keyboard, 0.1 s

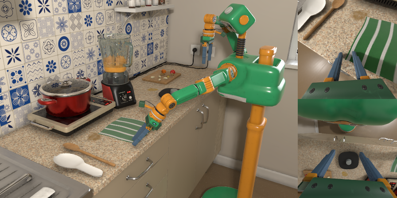R 334 392 1587, 0 100 0, -51 0 -86, 80. L -55 625 1073, -61 79 -4, -7 0 100, 31. Camera 640, 0 37 93, 100 -1 0

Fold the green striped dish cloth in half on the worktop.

R> a1
